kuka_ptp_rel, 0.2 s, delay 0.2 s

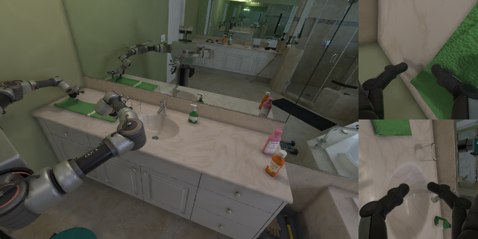R joints 98 13 -92 88 -126 54 -108, 673 108 191, 70 42 -57, 60 9 80, 29, tips 0 -24 145, 23 102 130, 0 22 147, -23 103 129. L joints 93 62 -110 46 -108 42 -137, 688 779 50, 47 53 -71, -52 -48 -71, 38, tips 0 31 145, 23 -102 129, 0 -25 147, -23 -102 129. Torso joints 700. Base. Camera 130 -734 795, 69 45 -57, 59 -80 7

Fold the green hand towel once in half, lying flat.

R: PTP_REL {A1 0.12, A2 -0.03, A3 0.06, A4 -0.02, A5 0.15, A6 0.08, A7 -0.08}
R: GRIP(28.4)
L: PTP_REL {A1 1.63, A2 0.20, A3 -1.51, A4 0.61, A5 0.46, A6 0.38, A7 0.03}
L: GRIP(34.0)
L: SET_thumb({thumb_x 0.0, thumb_y -2.3, thumb_z -0.1})
SET_torso({t1 -1.4})
